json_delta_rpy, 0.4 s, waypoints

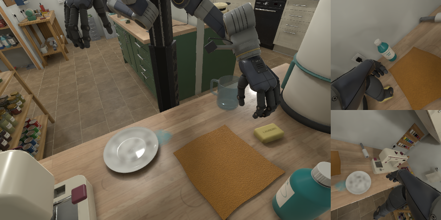R 518 62 365, 0 0 -100, 100 0 0, 96, tips 15 -12 123, 21 106 124, 4 106 125, -13 107 122, -28 104 102. L 505 502 164, 2 2 -100, -77 -64 -2, 46, tips 16 -21 124, 21 -80 125, 4 -82 125, -12 -83 122, -27 -85 109. Camera 917 421 487, -70 -31 -65, -33 94 -10

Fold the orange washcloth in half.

{"right": {"position": {"x": 0.3, "y": 0.0, "z": 0.1}, "rotation": {"roll": 0.1, "pitch": 0.0, "yaw": 0.0}}, "left": {"position": {"x": 23.7, "y": 14.3, "z": -111.3}, "rotation": {"roll": 0.3, "pitch": -0.6, "yaw": 8.7}, "grip": 0.58, "thumb": {"thumb_x": -0.5, "thumb_y": 9.7, "thumb_z": 0.7}, "index": {"index_x": 0.1, "index_y": -2.1, "index_z": 0.5}, "middle": {"middle_x": 0.0, "middle_y": -0.3, "middle_z": 0.6}, "ring": {"ring_x": 0.0, "ring_y": 0.2, "ring_z": 0.0}}}
